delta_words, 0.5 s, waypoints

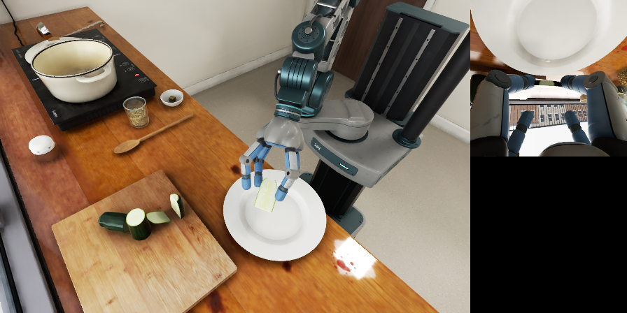R 96 515 367, -22 73 -65, 38 -55 -74, 75, tips 0 -41 157, 40 0 158, 0 53 158, -53 0 158. Camera 646, 3 75 66, 100 -4 0

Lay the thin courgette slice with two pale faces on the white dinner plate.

R right 28 down 49 away 3 tipaway 1 ccw 7 tipleft 5 close 2t500502499i496500499m500500500r500500500
